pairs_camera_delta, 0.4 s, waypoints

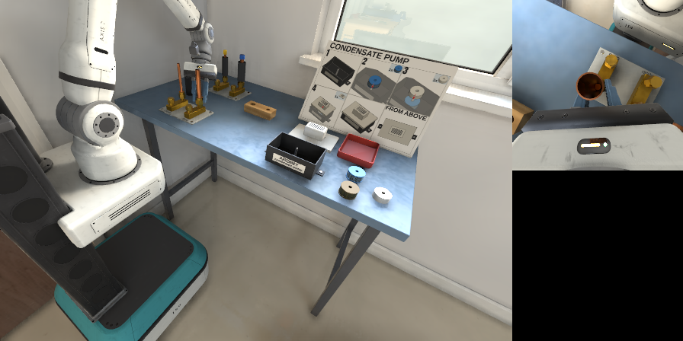R -209 -264 851, -8 98 18, -100 -7 -6, 27. Camera 1222, 9 -76 -64

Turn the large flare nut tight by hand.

position x=+0 y=+0 z=+0 rotation rx=-0.5 ry=+3.1 rz=+2.4 grip=-4
